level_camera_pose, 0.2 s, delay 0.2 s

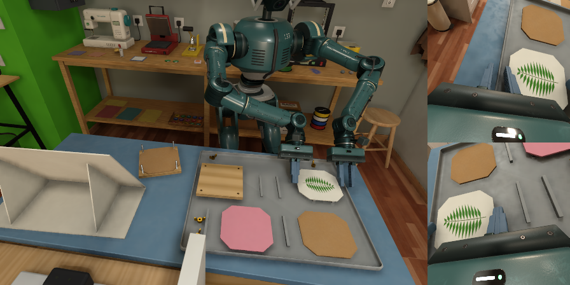R 295 595 607, -7 66 -75, -100 0 9, 0. L 469 594 594, -5 67 -74, -100 1 7, 24. Base. Camera 620, 2 59 81, 100 -3 0
R574649402493566425400500509000 L617648399495567426400501507024 B500500500

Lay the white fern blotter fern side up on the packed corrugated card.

R576649402493566425400500509000 L615648399495567426400501508024
